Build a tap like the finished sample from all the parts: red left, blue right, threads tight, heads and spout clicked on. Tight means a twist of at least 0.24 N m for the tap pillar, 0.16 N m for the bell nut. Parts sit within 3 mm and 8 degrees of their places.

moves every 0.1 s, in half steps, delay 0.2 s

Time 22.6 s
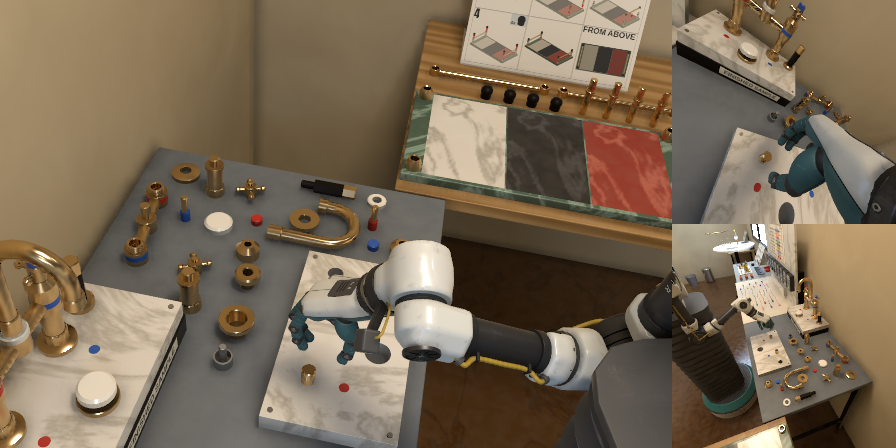C544 R511703401500600500411500545042t515518625i524575625m506575626r490540566l479539560e608681386

hold
hold
hold
hold
hold
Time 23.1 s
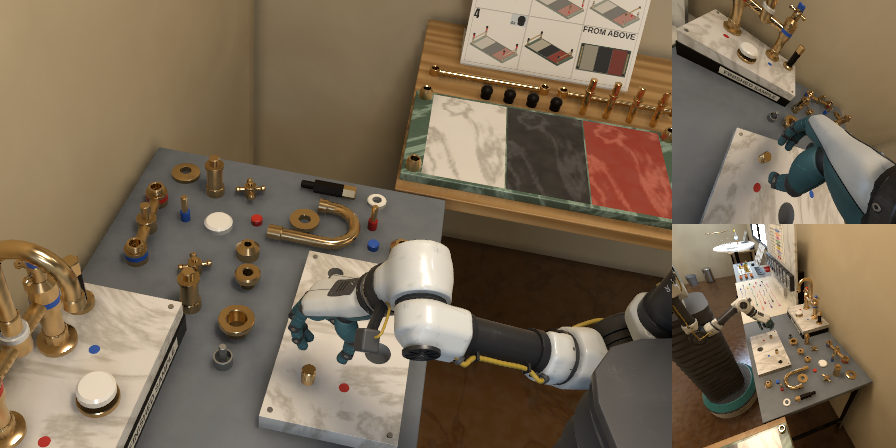C544 R511703401500600500411500545042t515518625i524575625m506575626r490540566l479539560e608681386

R494498504500496500500t500492500i500508500m500508500
R486500512500492500500t500486500i500514500m500514500
R468506528500486500500
R454512540500480500500
R440516552500474500500
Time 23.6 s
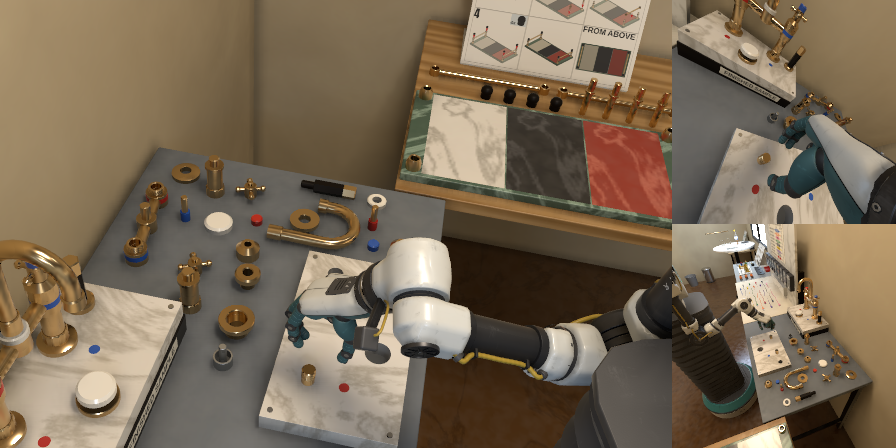C544 R510703402500600500410500543055t515512625i524582625m506582626r490540566l479539560e608681389

R436516554500470500500
R434516556500468500500
R434514554500468502500
R432516556500468502500
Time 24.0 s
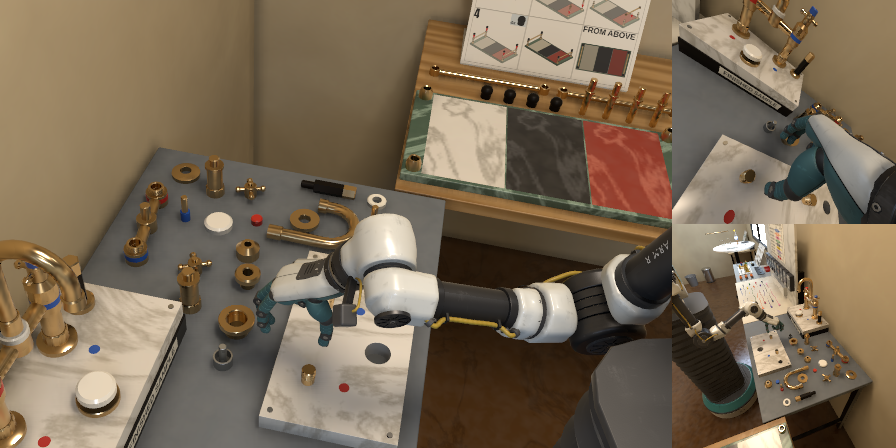C544 R501707410501600500405501530069t515504625i524589625m506589626r490540566l479539560e600677404

R432518556500468502500
R438514552500470502500
R446508544500474502500
R460502530500482502500
